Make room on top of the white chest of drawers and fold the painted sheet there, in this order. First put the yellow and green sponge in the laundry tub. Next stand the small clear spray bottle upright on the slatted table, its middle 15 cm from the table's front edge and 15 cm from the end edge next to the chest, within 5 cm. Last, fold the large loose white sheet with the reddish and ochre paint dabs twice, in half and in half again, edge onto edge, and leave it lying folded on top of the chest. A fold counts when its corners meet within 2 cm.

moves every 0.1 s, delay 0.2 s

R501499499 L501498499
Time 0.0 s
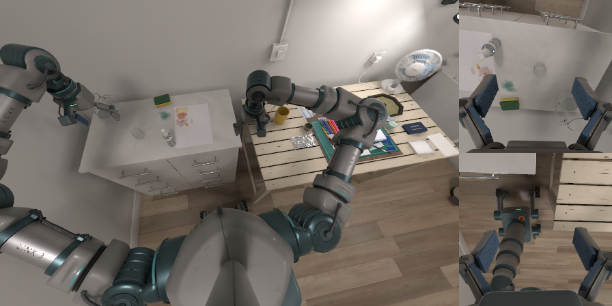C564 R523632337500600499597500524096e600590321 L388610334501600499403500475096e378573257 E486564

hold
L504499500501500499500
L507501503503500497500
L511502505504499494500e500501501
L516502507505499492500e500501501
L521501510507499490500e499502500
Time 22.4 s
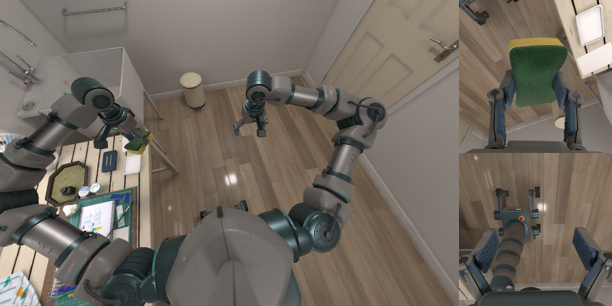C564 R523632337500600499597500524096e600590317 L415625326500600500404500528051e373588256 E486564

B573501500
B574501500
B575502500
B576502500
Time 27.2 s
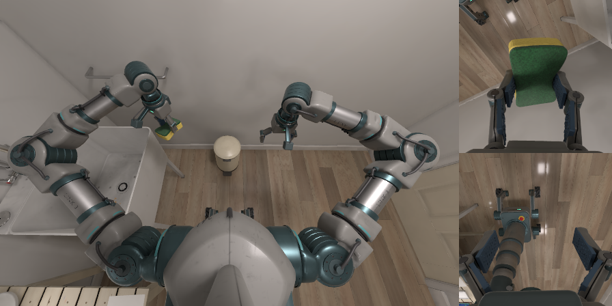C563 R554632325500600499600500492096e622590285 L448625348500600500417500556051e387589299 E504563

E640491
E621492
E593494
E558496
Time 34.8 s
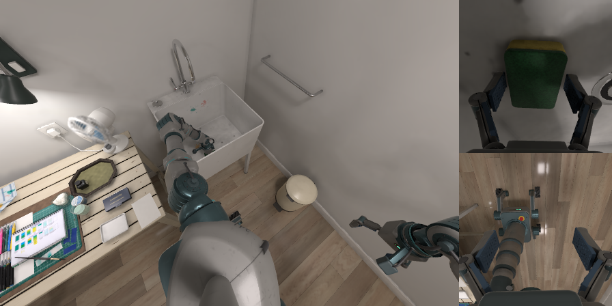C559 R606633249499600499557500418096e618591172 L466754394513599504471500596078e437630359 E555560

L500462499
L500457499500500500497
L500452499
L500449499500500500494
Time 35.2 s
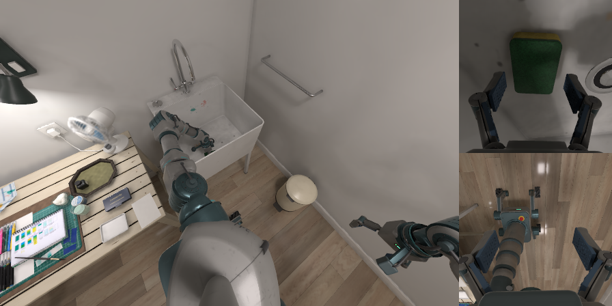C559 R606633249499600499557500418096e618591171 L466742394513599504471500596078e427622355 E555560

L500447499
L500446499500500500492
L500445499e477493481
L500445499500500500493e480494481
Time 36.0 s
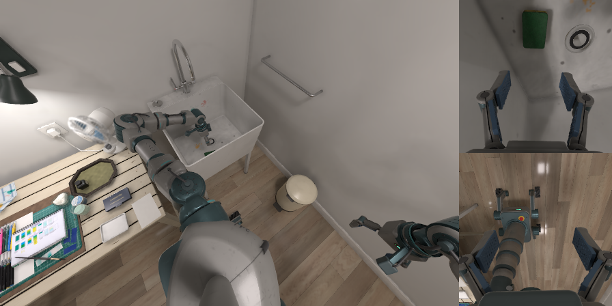C559 R606633250499600499557500418096e618591172 L466700394513599505471499596067e407612340 E555560

L501445498
L504446496499500501497
L508447493e501501501
L514448489500500500500e503504504
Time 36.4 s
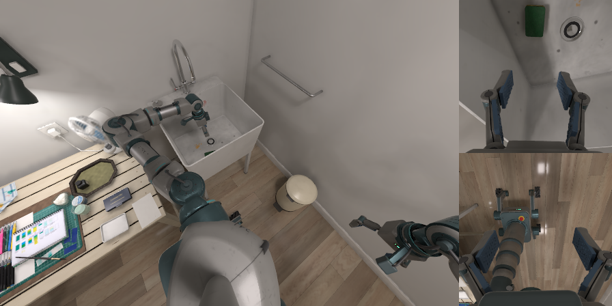C559 R606634250499600499557500418096e618591172 L467677394514599505472500596061e403610335 E555560

L520452483
L526458479499501501500
L531466474499501503500
L536472471499501503497
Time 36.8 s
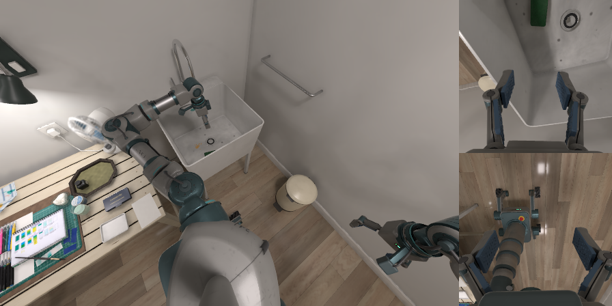C559 R606633250499600499557500418096e618591172 L472655389514599505471499596058e404610336 E555560

L539479469499501502500
L540484467499501501500
L541487466499501501500
L541489467499502502500
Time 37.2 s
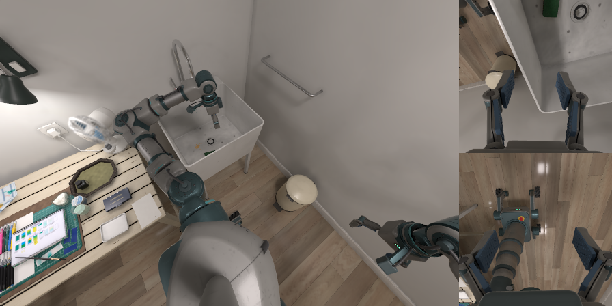C559 R606634250499600499557500418096e618591172 L487643378510599504472499596058e411610344 E555560

L541490467
L542491466499501501500
L541490466499501501500
L540490466499501501500e553499521
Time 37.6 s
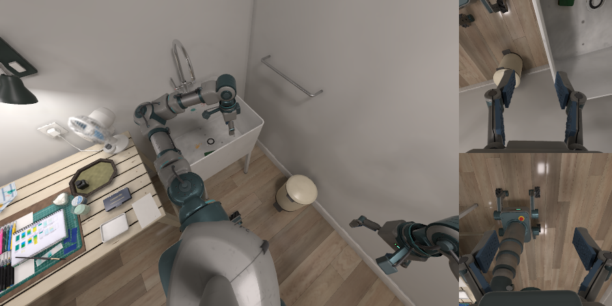C559 R606633250499600499557500418096e618591172 L505638364508600503474499597055e426611355 E555560

L540490467500501501500e554496517
L540489467500501501500e557493513
L541490466499501501500e555487509
Re500500501 L541490466499501501500e551478503
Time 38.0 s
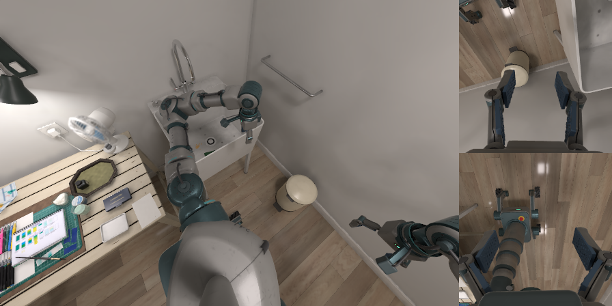C559 R606634250499600499557500418096e617591172 L523635349505600502475499597055e449611365 E555560

L540490466499501501500e549472498
L540490467499501501500e545468494
L539490468499501501500e545472491
L536490470e546483489
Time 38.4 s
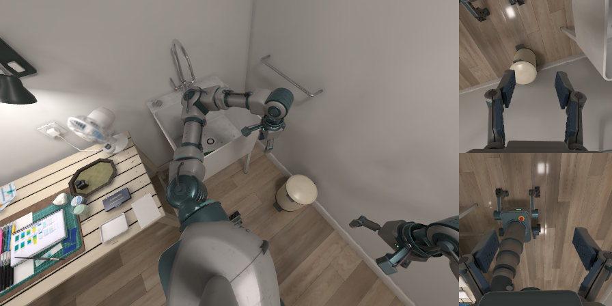C559 R605633249499600499557500418096e617590172 L541630335502600501476500597055e471602366 E555560

L529492476500501500500
L521495483
L510497491
hold
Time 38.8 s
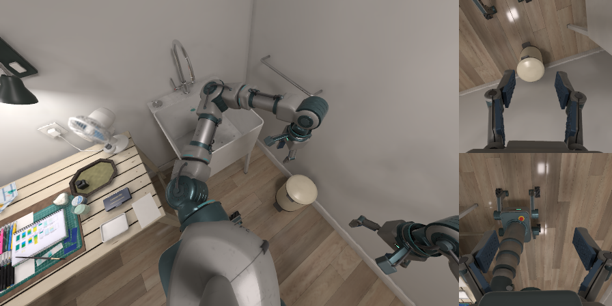C559 R605634250499600499557500418096e617591172 L556627323499600501478499597055e490593362 E555560

hold
hold
hold
hold
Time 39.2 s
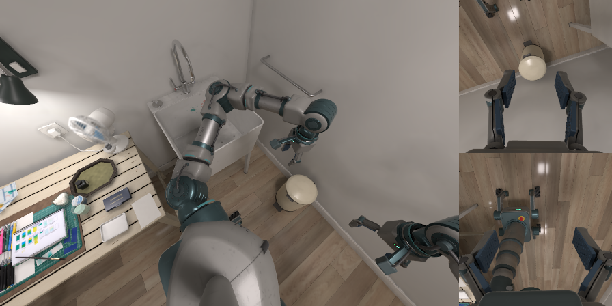C559 R605634250499600499557500418096e617591172 L559627320500600500478499597055e493593361 E555560

hold
L498499501
hold
hold
hold
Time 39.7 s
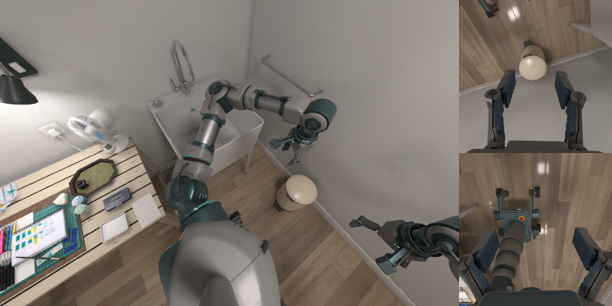C559 R605634250499600499557500418096e617591172 L559627321500600500478500598055e493593361 E555560

B499500500
B495500500
B489499500
B483499500
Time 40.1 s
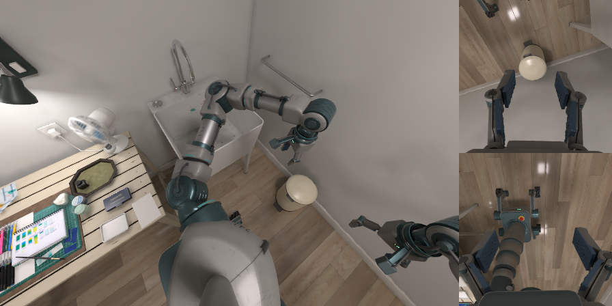C559 R605634250499600499557500418096e616591172 L558627321500600500478500598055e492593361 E555560

B476498500
B470498500
B465498500
B460497500
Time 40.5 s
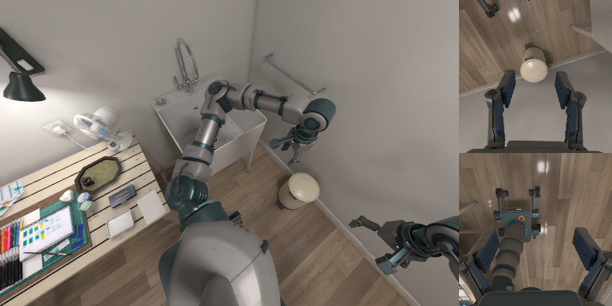C559 R605634249499600499557500418096e618591172 L558627321500600500478500598055e494593362 E555560

B455497501
B451497501
B446496500
B442496500
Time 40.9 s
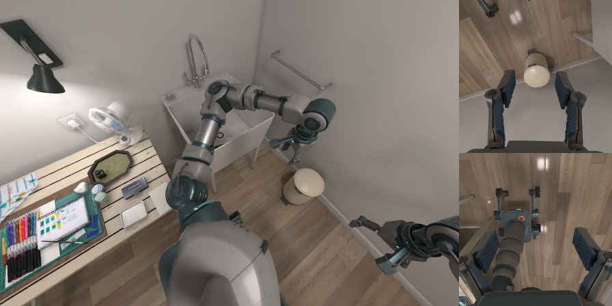C559 R605634250499600499557500418096e618591173 L558627321500600500478500598055e495593363 E555560

B439496500
B436496500
B433495501
B431495501
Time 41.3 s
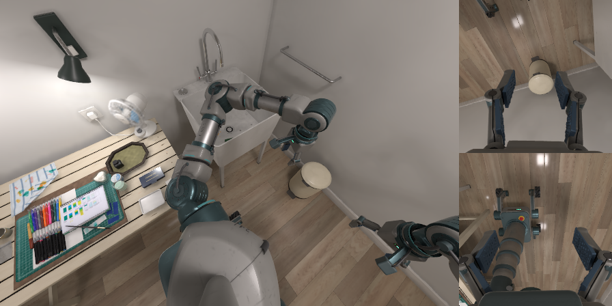C559 R605634250499600499557500418096e619591174 L559627321500600500478500598055e495593363 E555560

B429495500
B428495500
B427495500
B428495500
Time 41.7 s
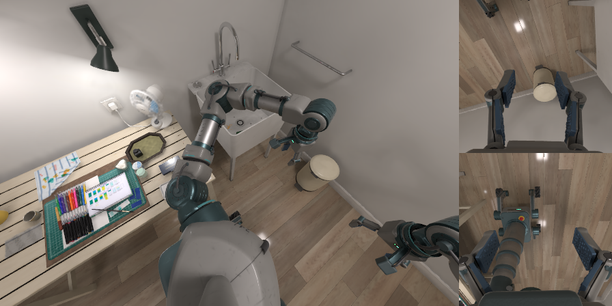C559 R605634250499600499557500418096e620591175 L559627321500600500478500598055e496593364 E555560

B427495501
B428495501
B430496500
B432496500
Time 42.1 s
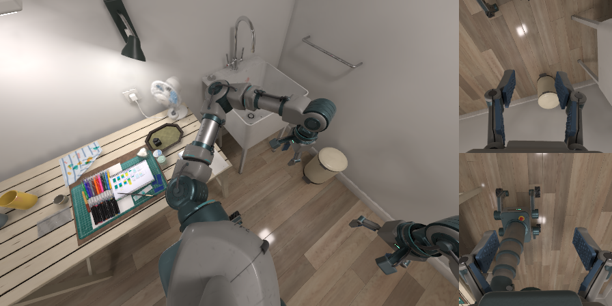C559 R605634250499600499557500418096e620591175 L559627321500600500478500598055e496593364 E555560

B434495500
B436495500
B440496501
B444496501
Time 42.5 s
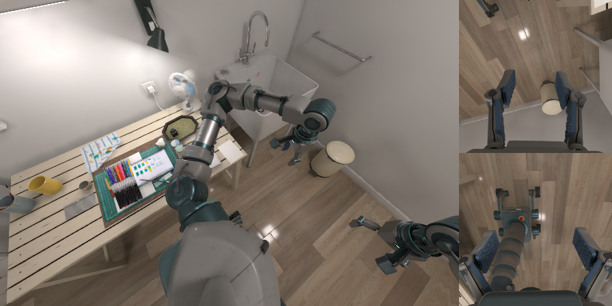C559 R605634250499600499557500418096e620591174 L559627321500600500478500598055e496593363 E555560

B448496500
B452497500
B457498500
B462498500
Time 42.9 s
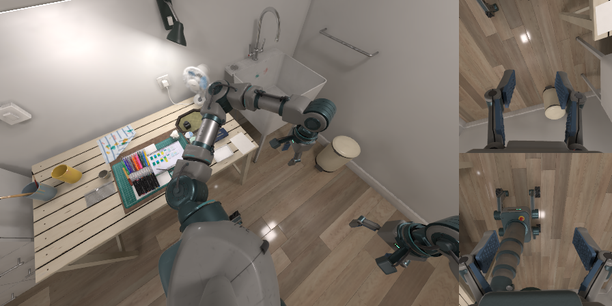C559 R606633250499600499557500418096e619591174 L559627321500600500478500598055e495593363 E555560

B468498500
B472498500
B478498500
B484498500
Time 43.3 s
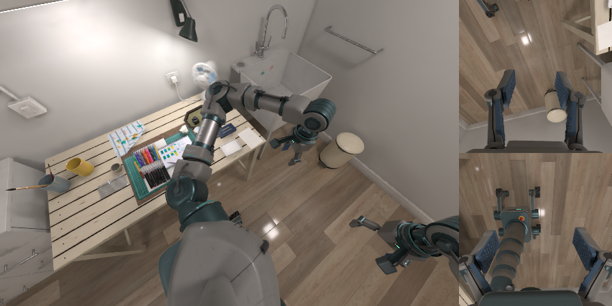C559 R606633250499600499557500418096e618591173 L559627321500600500478500598055e495593362 E555560

B491499500
B496500500
B497500500
B492500500
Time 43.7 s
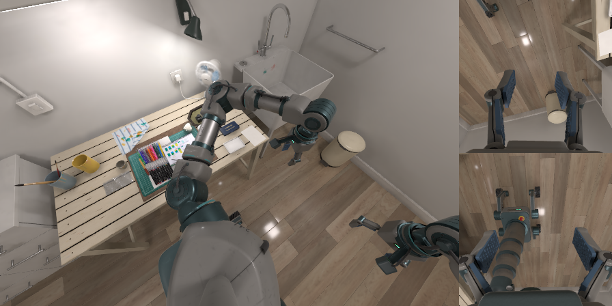C559 R605634250499600500557500418096e617591173 L559627321500600501478500598055e493593362 E555560

B486500501
B481500501
B475500500
B469500500
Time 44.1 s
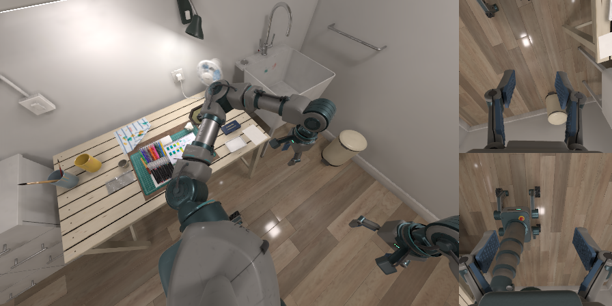C559 R605634250499600499557500418096e617591172 L558627321500600500478500597055e493593361 E555560

B464499500
B460499500
B454500500
B449500500
